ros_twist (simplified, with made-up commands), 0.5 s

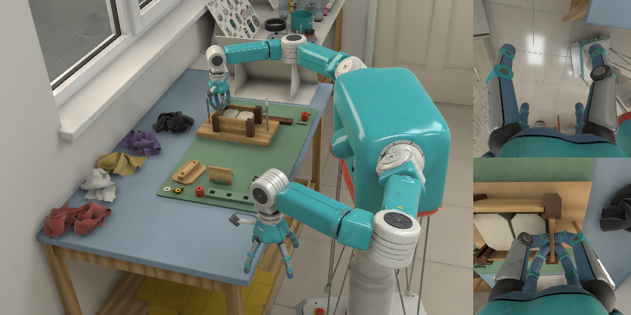R 498 -543 116, 0 -2 -100, 37 -93 2, 9, tips 0 -11 122, 11 0 122, 0 11 122, -11 0 122. L 384 397 217, 0 0 -100, 51 -86 0, 126, tips 0 73 123, 73 0 123, 0 -73 123, -73 0 123. Base. Camera 460 1419 1224, -1 -82 -57, -100 5 -6

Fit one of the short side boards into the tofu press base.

right_twist: {linear: {x: 0.000, y: -0.001, z: -0.018}, angular: {x: 0.00, y: 0.00, z: 0.00}}
right_gripper: {position: 0.000}
right_thumb: {thumb_x: 0.000, thumb_y: 0.000, thumb_z: 0.000}
right_index: {index_x: 0.000, index_y: 0.000, index_z: 0.000}
right_middle: {middle_x: 0.000, middle_y: 0.000, middle_z: 0.000}
right_ring: {ring_x: 0.000, ring_y: 0.000, ring_z: 0.000}
left_twist: {linear: {x: 0.000, y: 0.000, z: 0.000}, angular: {x: 0.00, y: 0.00, z: 0.00}}
left_gripper: {position: 0.126}
left_thumb: {thumb_x: 0.000, thumb_y: 0.000, thumb_z: 0.000}
left_index: {index_x: 0.000, index_y: 0.000, index_z: 0.000}
left_middle: {middle_x: 0.000, middle_y: 0.000, middle_z: 0.000}
left_ring: {ring_x: 0.000, ring_y: 0.000, ring_z: 0.000}
cmd_vel: {linear: {x: 0.000, y: 0.000}, angular: {z: 0.000}}
